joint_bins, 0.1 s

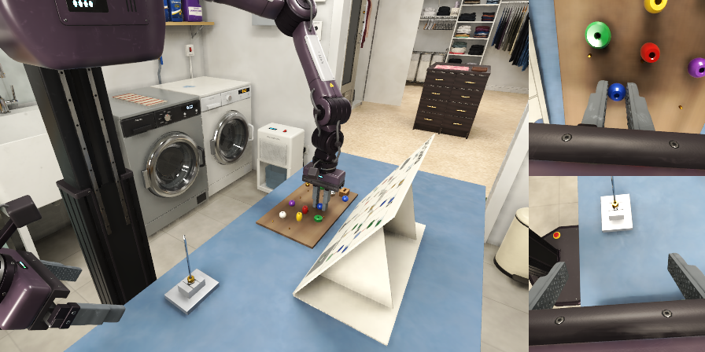R joints -13 51 -4 103 -76 1 4, 326 -223 162, 0 67 -74, 100 0 0, 110. L joints 66 54 -120 77 -39 -4 25, 408 381 23, 0 0 -100, -100 0 0, 19. Torso joints 915. Base. Camera 704 -319 510, -52 72 -47, 81 58 0

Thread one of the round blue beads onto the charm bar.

128 128 128 128 128 128 128 255 128 128 128 128 128 128 128 38 128 128 128 128
